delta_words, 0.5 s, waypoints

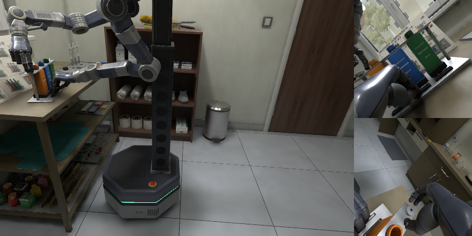R -656 271 979, 0 100 0, 45 0 -89, 37, tips 14 20 124, 24 73 125, 6 73 125, -10 40 66, -22 40 59. L -617 409 1102, -58 82 0, 82 58 1, 0, tips 13 -48 122, 22 -49 125, 3 -51 126, -12 -46 121, -28 -49 110. Base. Camera 1199, 2 45 89, 100 -5 0

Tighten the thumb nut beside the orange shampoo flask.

R left 1 down 1 cw 1 close 16t501512500i500488500m500489500r500500500l501500498 L down 4 tipaway 0t503501501i499506498m501504498r500499501l500500500
